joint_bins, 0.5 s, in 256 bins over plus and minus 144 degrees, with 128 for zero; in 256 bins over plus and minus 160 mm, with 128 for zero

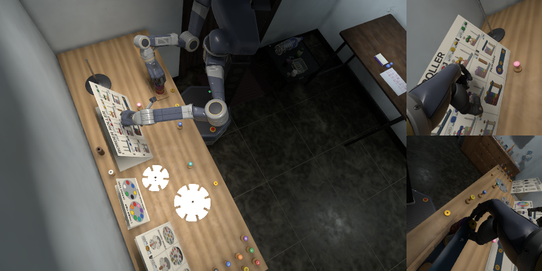R joints -55 39 28 75 21 -111 -86, 350 141 137, 0 0 -100, -58 81 0, 32, tips 15 24 124, 24 70 125, 6 70 125, -10 41 66, -21 39 60. L joints 83 89 -108 84 115 -40 -38, 480 421 174, -1 -2 -100, -91 42 0, 28, tips 16 -17 107, 16 -77 108, 7 -43 74, -10 -40 66, -21 -39 59. Torso joints 653. Base. Camera 304 948 1393, -14 -34 -93, -99 6 13

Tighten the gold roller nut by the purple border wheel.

128 128 128 129 128 129 129 61 128 131 128 128 123 128 128 123 128 128 128 128 128 128 128 128 128 128 128 128 128 128 75 128 128 128 128 128 128 128 128 128 128 128 128 128 128 128 128 128 128 128
